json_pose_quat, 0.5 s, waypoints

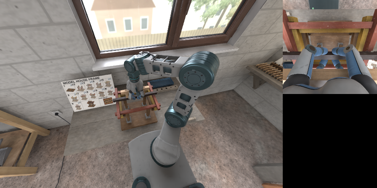R 418 82 290, 0 0 -100, 72 69 0, 25, tips 0 -22 157, 22 0 156, 0 22 157, -22 0 156. Base. Head -14 52. Camera 13 144 827, 60 -15 -78, -25 -97 0
{"arm": {"position": [0.418, 0.082, 0.290], "rotation": [0.001, 0.391, 0.920, -0.001], "gripper": 0.025, "thumb": [0.000, -0.022, 0.157], "index": [0.022, 0.000, 0.156], "middle": [0.000, 0.022, 0.157], "ring": [-0.022, 0.000, 0.156]}, "base": [0.000, 0.000, 0.000], "head": [-0.251, 0.902]}

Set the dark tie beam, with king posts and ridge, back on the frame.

{"arm": {"position": [0.418, 0.082, 0.285], "rotation": [-0.001, 0.386, 0.923, 0.001], "gripper": 0.011, "thumb": [0.000, -0.014, 0.154], "index": [0.008, -0.001, 0.149], "middle": [0.002, 0.009, 0.151], "ring": [-0.009, -0.001, 0.150]}, "head": [-0.253, 0.901]}
